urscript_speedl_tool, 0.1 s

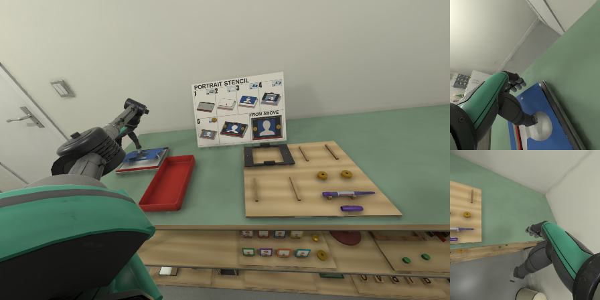R 434 167 111, 0 100 0, 65 0 76, 96, tips 15 -12 123, 21 106 124, 4 106 125, -13 107 122, -28 104 102. L -508 356 573, -2 97 -24, 100 2 1, 75, tips 15 -2 124, 21 -92 125, 4 -92 125, -13 -92 122, -28 -93 108. Base. Head 41 26. Camera 409, -8 58 81, 99 14 0

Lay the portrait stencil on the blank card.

speedl(in_tool([0.000, 0.000, 0.000, 0.00, 0.00, 0.00]), a=5) # right
rq_move(0) # right
set_thumb([0.000, 0.000, 0.000]) # right
set_index([0.000, 0.000, 0.000]) # right
set_middle([0.000, 0.000, 0.000]) # right
set_ring([0.000, 0.000, 0.000]) # right
set_little([0.000, 0.000, 0.000]) # right
speedl(in_tool([-0.001, 0.002, 0.034, -0.01, 0.00, -0.04]), a=5) # left
rq_move(55) # left
set_thumb([0.000, 0.000, 0.000]) # left
set_index([0.000, 0.000, 0.000]) # left
set_middle([0.000, 0.000, 0.000]) # left
set_ring([0.000, 0.000, 0.000]) # left
set_little([0.000, 0.000, 0.000]) # left
set_base([0.000, 0.000, 0.00])
set_head([0.00, 0.00])
